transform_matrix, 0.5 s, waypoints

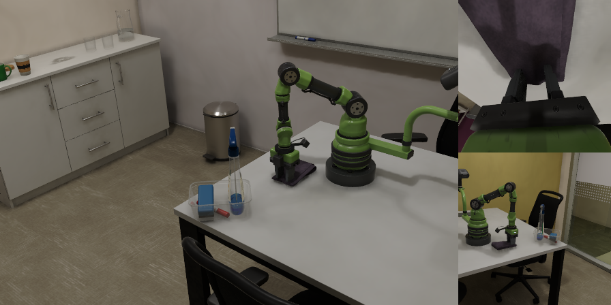R 177 -164 25, 0 0 -100, 0 100 0, 34. Camera 1471 820 960, -64 -62 -46, -67 74 -6
matrix: -1.000 0.002 -0.001 0.177 0.002 1.000 0.000 -0.164 0.001 0.000 -1.000 0.025; gripper: 0.034

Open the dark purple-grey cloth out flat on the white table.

matrix: -1.000 0.002 -0.001 0.175 0.002 1.000 0.000 -0.167 0.001 0.000 -1.000 0.026; gripper: 0.022
